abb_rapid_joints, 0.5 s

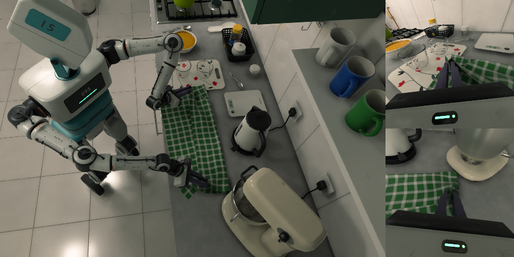R joints 84 -3 -98 40 76 -35 23, 754 72 38, 64 36 -68, 49 -87 0, 15. L joints 108 40 -144 126 59 -115 167, 371 452 57, 16 92 -37, 98 -18 0, 9. Torso joints 371. Camera 898 -325 1237, -26 43 -86, 80 59 5
T_ROB_R: MoveAbsJ [84.4,-2.5,-98.0,39.7,76.0,-35.3,22.5], vmax, fine, tool0;
T_ROB_R: g_MoveTo 15.2;
T_ROB_L: MoveAbsJ [107.9,40.4,-143.7,125.6,59.0,-115.3,166.7], vmax, fine, tool0;
T_ROB_L: g_MoveTo 8.8;
Set_torso [370.6];

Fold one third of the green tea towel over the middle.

T_ROB_R: MoveAbsJ [84.6,-2.6,-97.9,39.8,76.3,-36.0,22.1], vmax, fine, tool0;
T_ROB_R: g_MoveTo 35.5;
T_ROB_L: MoveAbsJ [108.4,41.0,-143.2,127.0,59.3,-115.3,167.2], vmax, fine, tool0;
T_ROB_L: g_MoveTo 35.6;
